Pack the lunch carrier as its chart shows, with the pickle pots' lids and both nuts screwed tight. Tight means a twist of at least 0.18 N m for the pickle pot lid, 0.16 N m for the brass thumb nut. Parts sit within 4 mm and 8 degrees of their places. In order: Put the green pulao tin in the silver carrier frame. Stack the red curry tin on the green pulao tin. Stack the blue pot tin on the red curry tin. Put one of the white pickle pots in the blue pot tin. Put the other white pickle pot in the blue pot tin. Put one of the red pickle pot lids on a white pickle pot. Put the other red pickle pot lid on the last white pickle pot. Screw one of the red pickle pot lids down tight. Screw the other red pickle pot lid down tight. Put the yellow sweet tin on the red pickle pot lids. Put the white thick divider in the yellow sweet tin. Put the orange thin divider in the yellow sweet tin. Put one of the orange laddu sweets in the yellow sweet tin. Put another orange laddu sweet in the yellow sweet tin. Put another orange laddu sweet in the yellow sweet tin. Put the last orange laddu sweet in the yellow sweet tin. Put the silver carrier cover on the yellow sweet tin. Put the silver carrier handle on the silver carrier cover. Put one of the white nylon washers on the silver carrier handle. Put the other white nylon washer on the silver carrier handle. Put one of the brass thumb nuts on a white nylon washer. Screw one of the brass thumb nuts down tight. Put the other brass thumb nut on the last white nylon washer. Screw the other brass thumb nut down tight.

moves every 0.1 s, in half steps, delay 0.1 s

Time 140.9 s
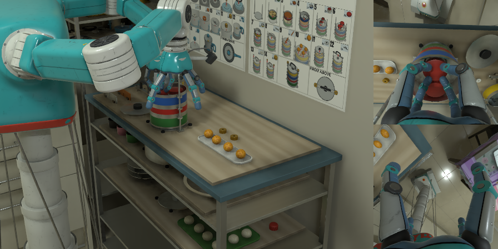C523 R492613562500600500422500437126t500417617i583500617m500583617r417500617e463570497 L475649681500600501409500541027t500520623i520500623m500480623r480500623e433582739

L498506498500566502500r499500500
L498506498
hold
Lm500498501
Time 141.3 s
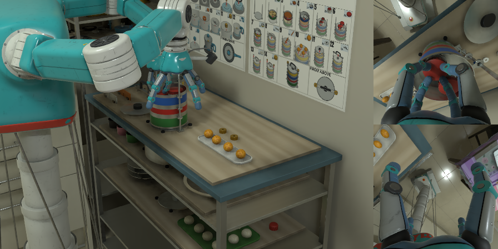C523 R492613563500600500422500437126t500417617i583500617m500583617r417500617e463570497 L475649681500600500431500573027t500521623i521500623m500481623r480500623e433582739

L498504500t500500501m500497501
L498498500i502500502
L498492500498494500500r498500501
L498492500498458500500r499500500e500490500
L498494500500418498500i499500500m500500499e500490500
L498494500502400498500t500500499i498500499m500501500r501500500
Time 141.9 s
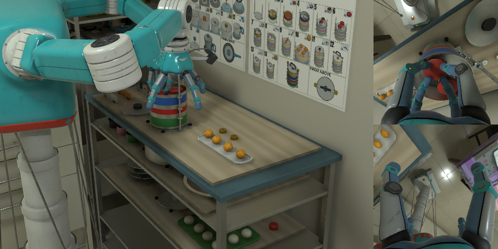C523 R492613563500600500422500437126t500417617i583500617m500583617r417500617e463570497 L475648681500600500417500555029t500521624i523500625m500478624r479500623e433580739

L498496500500398500500i497500499
L498496500498398500500i498500499m500501500
L498496500500396500500
L498496500500396500500
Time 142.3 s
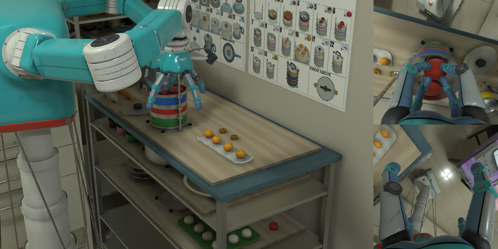C523 R492613563500600500422500437126t500417617i583500617m500583617r417500617e463570496 L475648681500600500402500481028t500521623i521500624m500479623r480500623e433581739

L498496498500398498500
L498496500500398498500
L498496500500396500500
L498498500500396500500
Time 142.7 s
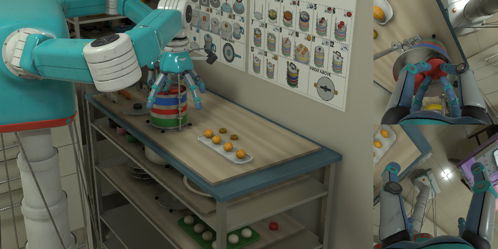C523 R492613563500600500422500437126t500417617i583500617m500583617r417500617e463570497 L475648681500600500444500417028t500521623i521500623m500479623r480500623e433582739

L498498500500398500500
L498496500500396498500
L500496500500396498500e500496500
L500496500500398498500
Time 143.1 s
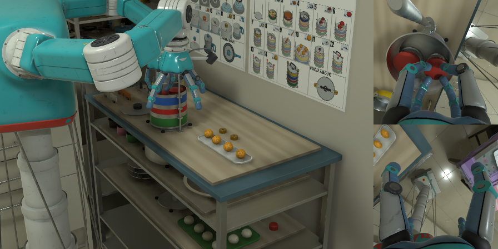C523 R492613563500600500422500437126t500417617i583500617m500583617r417500617e463570496 L475648681500600500519500402028t500521623i521500623m500479623r480500623e432583739

L498496500500404500500
L496504500500440500500
L500510498
L500514498500496500500
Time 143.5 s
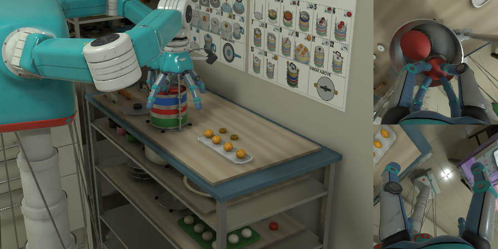C523 R492613563500600500422500437126t500417617i583500617m500583617r417500617e463570496 L475649681500600500568500427028t500521623i521500623m500479623r480500623e433584739

L498520500500506500500r499500500
L498520500500544500500
L498520500500584502500
L498520500500602502500
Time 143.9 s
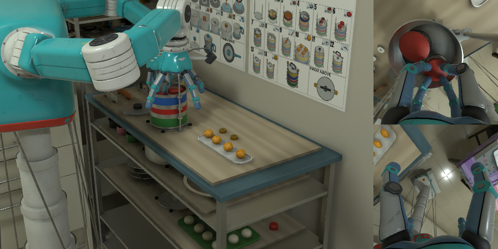C523 R492612562500600500422500437126t500417617i583500617m500583617r417500617e463570496 L475649681501600500551500414028t500520623i520500623m500479623r480500622e433583739

L498520500500604502500t500498499i496500499m500504499r503500499
L498518500500606502500t500494497i490500496m500509496r509500496
L498518500502606502500t500490496i485500493m500515494r515500494
L498516502502606502500t500488495i483500492m500517492r517500492
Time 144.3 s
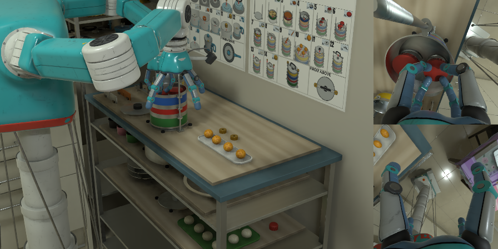C523 R492613562500600500422500437126t500417617i583500617m500583617r417500617e463570496 L475649680501600499476500403022t500518621i516500621m500483621r484500621e433583739

L497512508502606502500i487500493m500513493
L497510508502606502500t500510506i512500506m500489506r488500506
L497506506502604500500t500515508m500487506
L496508504502604500500t500517509m500488506r487500506
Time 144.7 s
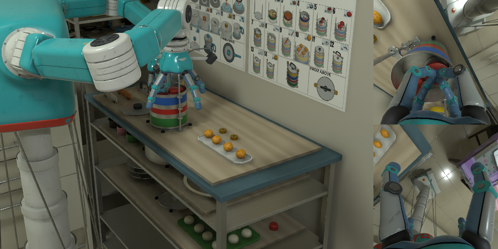C523 R492613562500600500422500437126t500417617i583500617m500583617r417500617e463570496 L475650680500600499414500449006t500510618i509500618m500491618r491500618e433582739

L494512503502606502500t500517507i512500505m500488505r488500505
L493514505502606502500t500517506i511500504m500490504r488500504
L495514506502606502500t500517506i511500504m500490504r489500504
L495516506502606502500t500517505i511500503m500490503r489500503
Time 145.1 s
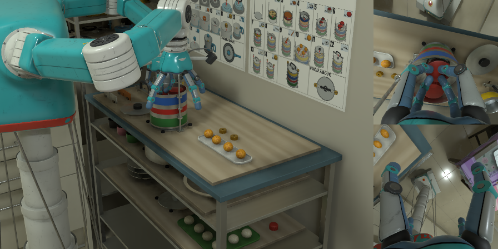C523 R492613562500600500422500437126t500417617i583500617m500583617r417500617e463570496 L475649680501600499403501524020t500517622i516500622m500483622r483500622e433581738

L495516506502598502500t500516505i510500503m500490503r490500503
L495516508502562502500i510500503
Lm500492503
Lm500502500
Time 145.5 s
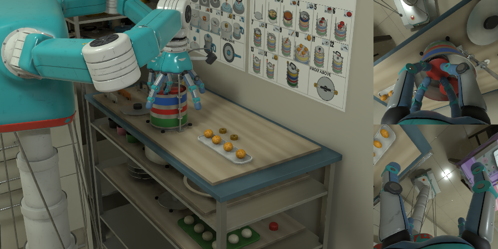C523 R492613562500600500422500437126t500417617i583500617m500583617r417500617e463570496 L475649680500600500431500572034t500522623i521500623m500474625r478500623e433581738

Lm500505499
Lm500506498
L497510508i507500503r495500503
L495502508t500511504
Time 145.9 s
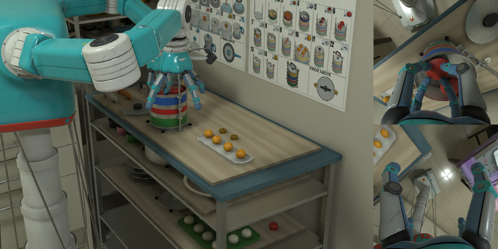C523 R492613562500600500422500437126t500417617i583500617m500583617r417500617e463570496 L475649680500600500431500572031t500522623i521500623m500478624r478500623e433581738

L495492506500502500500t500510503r496500502
L496486504t500506502i504500501r498500501
L498486500t500494498i499500500r501500500
Lt500490497i495500498r504500498
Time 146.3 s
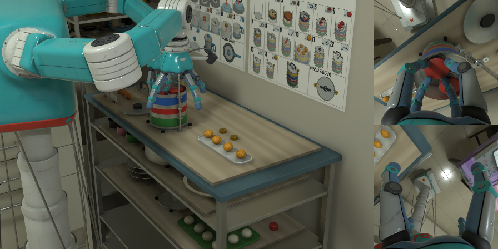C523 R492613563500600500422500437126t500417617i583500617m500583617r417500617e463570496 L475647681500600500431500573040t500532627i527500625m500479623r474500625e433580739

L498494500t500490497i494500498r505500498
Lt500494498i495500498
L498498500
L498502500e500496500
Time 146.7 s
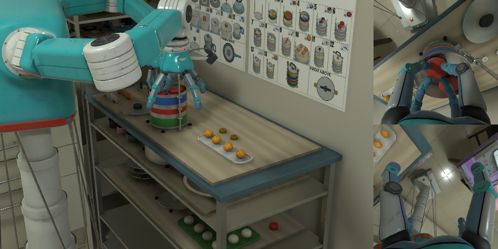C523 R492613563500600500422500437126t500417617i583500617m500583617r417500617e463570496 L475647681500600500431500573029t500521624i522500623m500479623r479500624e433579739

L498504500500494500500
L500502500500462500500
L498500500500426500500
L498496498500410500500
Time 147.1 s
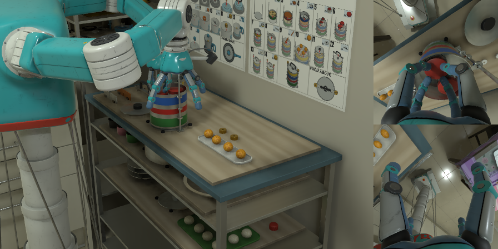C523 R492613563500600500422500437126t500417617i583500617m500583617r417500617e463569496 L475648681500600500418500558029t500521623i521500623m500479623r479500623e433580739

L498496498500410500500
L498498500500410498500
L498498502500408498500
L498496500500408500500e502496498
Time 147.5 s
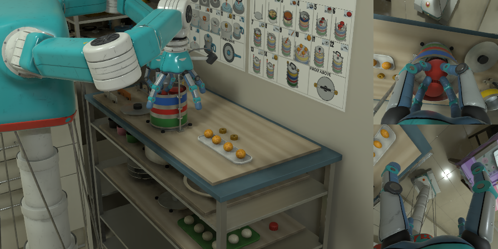C523 R492613563500600500422500437126t500417617i583500617m500583617r417500617e463569496 L475648681500600500400500492029t500521623i521500623m500479623r479500623e433581739

L498496500500408500500
L500496500500408498500
L500494500500408498500
L498496500500408500500
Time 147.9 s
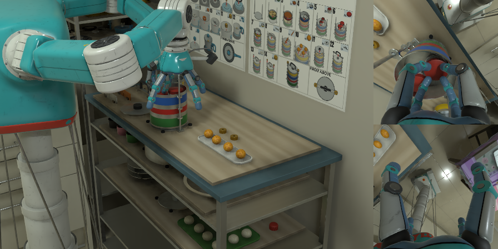C523 R492612563500600500422500437126t500417617i583500617m500583617r417500617e463570497 L475648681500600500429500429029t500521623i521500623m500479623r479500623e433580739

L498498500498416500500
L498504498498448500500
L498510500500482500500
L498514500
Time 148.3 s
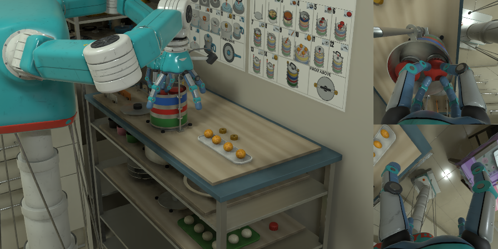C523 R492613563500600500422500437126t500417617i583500617m500583617r417500617e463570497 L475649681500600499471499404028t500521623i521500623m500479623r479500623e433581739

L498518500500506500500m500501500
L498520500500540500500
L498520502502574500500
L498520502502590502500r501500501
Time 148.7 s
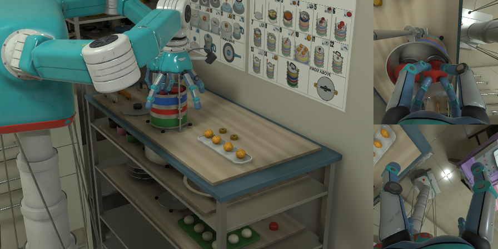C523 R492612562500600500422500437126t500417617i583500617m500583617r417500617e463570497 L475649681501600500453500411026t500519622i520500623m500480623r479500622e433582739

L498518504502596502500i501500501
L497518506500594502500
L495518506500594502500t500503502i502500502m500498502e500498500
L495518506502596502500t500504502i503500502m500497502r497500502e500498500
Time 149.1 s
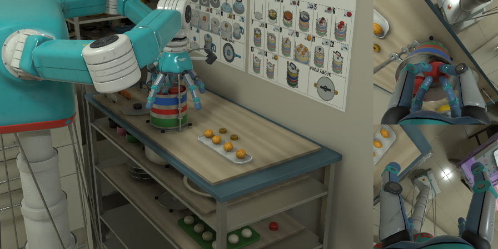C523 R492613562500600500422500437126t500417617i583500617m500583617r417500617e463570497 L475649680500600499408500461023t500518622i518500622m500482622r483500622e433580738

L495518506502594500500m500496502r496500502
L495518506502596502500t500505502i504500502m500495502r495500502
L495518506502596502500i505500502r494500502
L496518504502596502500t500506503m500494503r494500503
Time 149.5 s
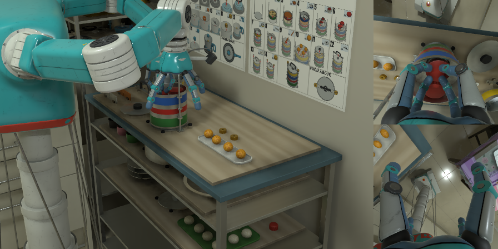C523 R492613562500600500422500437126t500417617i583500617m500583617r417500617e463570497 L475649680501600499405501530023t500518622i518500622m500482622r482500622e433580738

L496518504502588502500t500506503i506500503r494500503
L495518506502556502500t500506503r494500503
Lm500494502r494500502
Lt500506502i506500502m500494502r494500502
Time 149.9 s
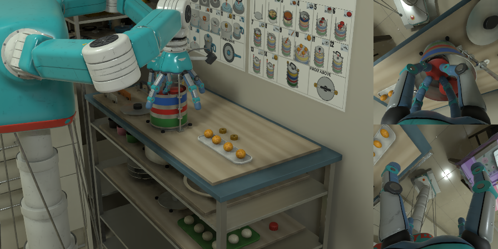C523 R492613562500600500422500437126t500417617i583500617m500583617r417500617e463570497 L475649680501600500430501572025t500519623i519500623m500481623r481500623e433579738

Lm500493502r493500502
hold
L495510506t500507502
L495502506t500507503
L496492504500504500500i506500502m500493502r493500502
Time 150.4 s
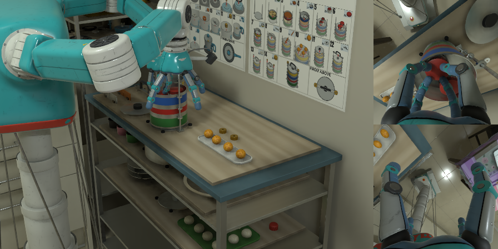C523 R492613562500600500422500437126t500417617i583500617m500583617r417500617e463570497 L475649681500600500431500572030t500522624i521500623m500479623r479500623e433579738

L498484502i505500502
L498484500t500501500i500500501m500499500r501500500
Lt500496498i497500499m500504499r504500499
Lt500495498i495500499r505500499
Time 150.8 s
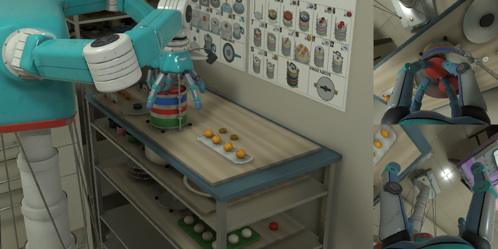C523 R492613562500600500422500437126t500417617i583500617m500583617r417500617e463570497 L475647681500600500432500573037t500525625i524500625m500475624r476500625e433578739

Li496500498m500504499r504500499
L498494500
L498478500
L500458500500498500500
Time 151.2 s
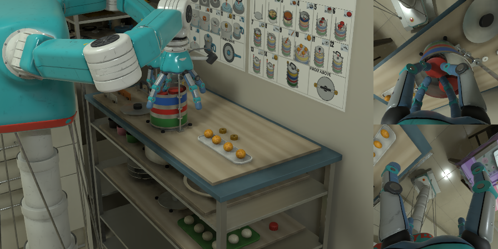C523 R492613563500600500422500437126t500417617i583500617m500583617r417500617e463570497 L475645681500600500432500573029t500521624i520500623m500479624r479500624e433577739

L500436498500492500500
L498418498500486500500
L498412498502482500500
L498418500502484500500
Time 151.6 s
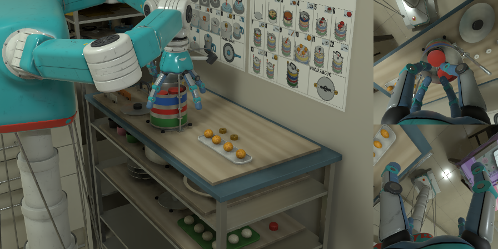C523 R492613563500600500422500437126t500417617i583500617m500583617r417500617e463570497 L475629681500600500425500566029t500521624i520500623m500479624r479500624e432569739

L498434500500486500500e494462497
L498454500500490502500e496468496
L498474500e498486498
hold
